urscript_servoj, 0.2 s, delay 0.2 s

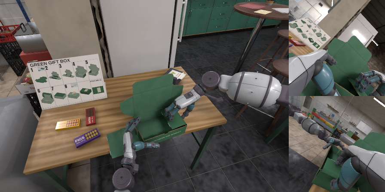R joints 77 44 -74 86 115 -55 -69, 693 -101 867, 0 23 -97, -2 97 23, 59, tips 22 19 153, 29 96 155, 5 102 157. L joints 14 12 -8 100 106 -17 -22, 672 83 855, 45 -88 -13, -87 -41 -28, 119, tips 22 39 139, 30 -125 155, 7 -133 155. Torso joints 508. Base. Camera 243 205 1505, 71 -20 -68, -28 -96 -1
servoj([1.3487, 0.7749, -1.2925, 1.5073, 2.0064, -0.9533, -1.2123]) # right
rq_move(128) # right
set_thumb([0.022, 0.019, 0.153]) # right
set_index([0.029, 0.096, 0.155]) # right
set_middle([0.005, 0.102, 0.157]) # right
servoj([0.2379, 0.2102, -0.1455, 1.7403, 1.8534, -0.3025, -0.3768]) # left
rq_move(0) # left
set_thumb([0.022, 0.039, 0.139]) # left
set_index([0.030, -0.125, 0.155]) # left
set_middle([0.007, -0.133, 0.155]) # left
set_torso([0.508])
set_base([0.000, 0.000, 0.0000])

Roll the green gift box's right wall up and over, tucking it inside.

servoj([1.3527, 0.7707, -1.2982, 1.4980, 2.0025, -0.9603, -1.2090]) # right
rq_move(133) # right
set_thumb([0.022, 0.020, 0.153]) # right
set_middle([0.005, 0.096, 0.155]) # right
servoj([0.1963, 0.0726, -0.1733, 1.7727, 1.8211, -0.0165, -0.4854]) # left
set_thumb([0.017, 0.039, 0.138]) # left
set_index([0.030, -0.130, 0.153]) # left
set_middle([0.003, -0.128, 0.156]) # left
